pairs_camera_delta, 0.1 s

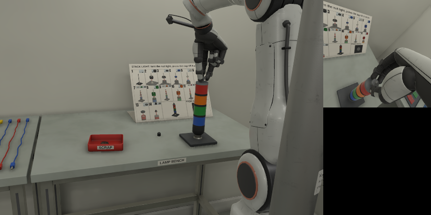R 159 -124 1114, -5 96 29, 53 -22 82, 16, tips 20 48 176, 34 86 178, 8 86 177, -14 61 80, -31 59 72. Camera 461, 4 -96 -28

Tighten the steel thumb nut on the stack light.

position x=-1 y=-3 z=+1 rotation rx=-1.3 ry=+19.8 rz=+5.2 grip=-15 thumb thumb_x=+2 thumb_y=+13 thumb_z=-4 index index_x=-1 index_y=-8 index_z=-3 middle middle_x=+0 middle_y=-5 middle_z=-2 ring ring_x=+0 ring_y=+0 ring_z=+0 little little_x=+1 little_y=+0 little_z=+1
